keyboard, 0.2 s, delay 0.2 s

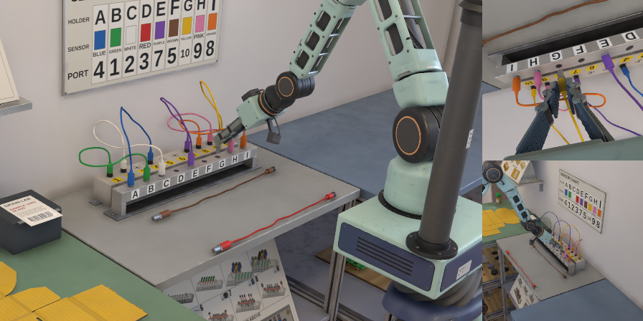R 25 734 1859, -52 70 49, -67 2 -74, 14. Base. Camera 855, 4 39 92, 100 -9 0

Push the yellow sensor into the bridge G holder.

> f5 x14
